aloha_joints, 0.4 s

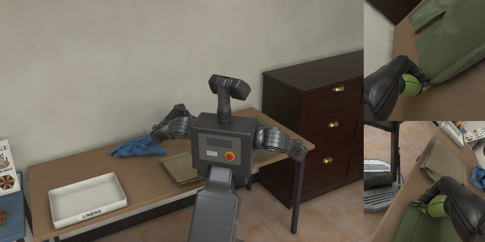R joints 50 22 -63 102 -92 89 117, 323 0 36, 0 0 -100, -69 72 0, 0, tips 15 38 126, 23 52 126, 4 54 126, -13 48 121, -27 48 109. L joints 41 47 -29 73 74 -68 -36, 567 351 36, 0 0 -100, -77 63 0, 0, tips 13 -40 125, 21 -51 126, 3 -51 126, -12 -47 122, -28 -49 109. Torso joints 379. Base. Camera -1347 -375 1166, 82 35 -45, 37 -93 -6
[0.723, 0.813, -0.504, 1.276, 1.299, -1.184, -0.622, 0.00, 0.013, -0.040, 0.125, 0.021, -0.051, 0.126, 0.003, -0.051, 0.126, -0.012, -0.047, 0.122, -0.028, -0.049, 0.109, 0.867, 0.386, -1.104, 1.786, -1.601, 1.545, 2.035, 0.00, 0.015, 0.038, 0.126, 0.023, 0.052, 0.126, 0.004, 0.054, 0.126, -0.013, 0.048, 0.121, -0.027, 0.048, 0.109, 0.379, 0.000, 0.000, 0.000]

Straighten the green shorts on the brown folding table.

[0.660, 0.881, -0.464, 1.327, 1.348, -1.184, -0.641, 0.00, 0.019, -0.076, 0.108, 0.019, -0.031, 0.117, 0.004, -0.042, 0.121, -0.012, -0.047, 0.122, -0.028, -0.049, 0.109, 0.859, 0.368, -1.120, 1.816, -1.620, 1.532, 2.079, 0.00, 0.019, 0.076, 0.107, 0.019, 0.032, 0.117, 0.005, 0.042, 0.120, -0.013, 0.047, 0.121, -0.027, 0.049, 0.109, 0.379, 0.000, 0.000, 0.000]
